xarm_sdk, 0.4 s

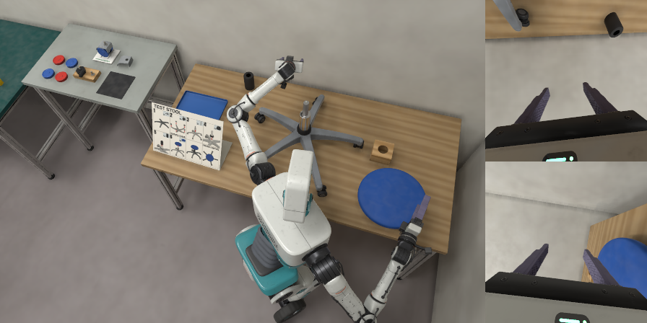R 577 -202 267, 86 50 0, 0 0 -100, 90. L 490 701 387, 53 63 -57, -76 65 0, 86. Base. Camera -278 -463 1806, 17 47 -87, 88 -47 -9
right.set_servo_cartesian([577.5, -201.5, 267.3, -90.0, -0.2, -59.8])
right.set_gripper_position(595)
left.set_servo_cartesian([489.9, 701.3, 387.3, -180.0, 55.0, -130.2])
left.set_gripper_position(572)
base.move(0.0, 0.0, 0.0)

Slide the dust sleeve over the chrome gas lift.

right.set_servo_cartesian([577.4, -201.4, 267.4, -90.0, -0.2, -59.8])
left.set_servo_cartesian([470.8, 741.4, 357.8, -180.0, 56.4, -126.4])
base.move(-0.1, 0.0, 0.0)
